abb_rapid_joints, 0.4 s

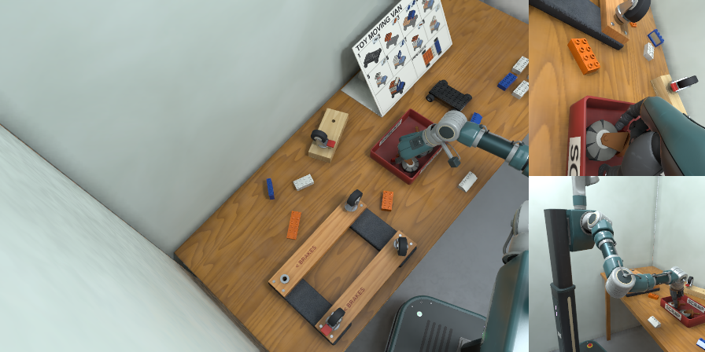R joints -29 45 29 98 69 -60 -56, 351 -474 37, 2 -20 -98, 83 54 -10, 34, tips 15 13 124, 16 80 125, 6 45 63, -10 43 56, -22 42 51. Torso joints 760. Base. Camera 358 271 1413, 28 -34 -90, -91 -38 -14
MoveAbsJ [-29.0,44.7,28.6,98.3,69.5,-60.0,-56.2], vmax, fine, tool0;
g_MoveTo 34.2;
Set_thumb [14.8,13.1,124.5];
Set_index [15.7,79.9,125.5];
Set_middle [6.1,44.6,63.1];
Set_ring [-10.3,42.6,56.2];
Set_little [-22.0,41.6,51.4];
Set_torso [760.1];
Set_base [0.0,0.0,0.0];

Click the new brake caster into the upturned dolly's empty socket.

MoveAbsJ [-29.0,44.7,28.6,98.4,69.5,-60.0,-56.1], vmax, fine, tool0;
g_MoveTo 47.4;
Set_thumb [14.8,4.3,124.5];
Set_index [14.7,89.4,125.4];
Set_middle [6.1,43.8,73.9];
Set_ring [-10.2,40.9,63.7];
Set_little [-21.5,39.9,57.3];
Set_base [0.0,-0.1,0.0];
